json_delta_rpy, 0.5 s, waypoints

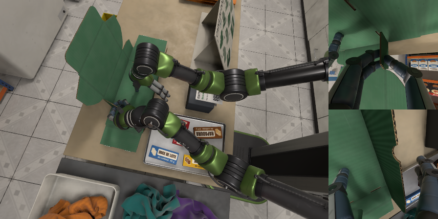R 684 -106 43, -35 6 -93, -92 15 36, 126, tips 0 -80 143, 12 74 147, -12 73 146. L 800 2 68, 58 -43 -69, 56 83 -5, 0, tips 0 9 145, 12 -8 147, -12 -3 145. Base. Camera 590 201 727, 3 -34 -94, -97 -24 5

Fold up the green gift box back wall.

{"right": {"position": {"x": -1.6, "y": -2.5, "z": -15.2}, "rotation": {"roll": 0.5, "pitch": 4.1, "yaw": -0.7}, "thumb": {"thumb_x": 0.0, "thumb_y": -7.3, "thumb_z": -3.9}, "index": {"index_x": 0.0, "index_y": -0.1, "index_z": 0.1}, "middle": {"middle_x": 0.0, "middle_y": 0.3, "middle_z": -0.2}}, "left": {"position": {"x": -5.6, "y": 1.0, "z": -4.3}, "rotation": {"roll": 1.7, "pitch": 0.6, "yaw": -1.0}, "thumb": {"thumb_x": 0.0, "thumb_y": -25.5, "thumb_z": -15.4}, "index": {"index_x": 0.0, "index_y": 24.5, "index_z": -15.1}, "middle": {"middle_x": 0.0, "middle_y": 13.1, "middle_z": -6.1}}, "base": {"forward": -0.1, "left": -0.1, "turn_left": 0.0}}
